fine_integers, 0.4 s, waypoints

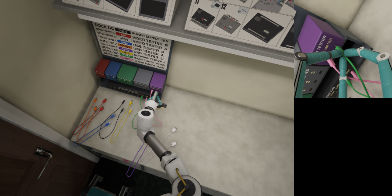R 801 -206 157, 80 3 -60, -60 -2 -80, 5, tips 0 -7 199, 8 4 199, -8 5 199. Base. Camera 300 -313 1097, 44 15 -88, 34 -94 1
80092,-20555,15696,-16849,16293,-8191,470,0,-748,19934,781,447,19913,-839,500,19920,0,0,0

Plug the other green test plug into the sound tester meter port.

80774,-20487,16036,-17262,16379,-8433,0,0,-751,19955,647,321,19957,-319,143,19955,0,-6,0
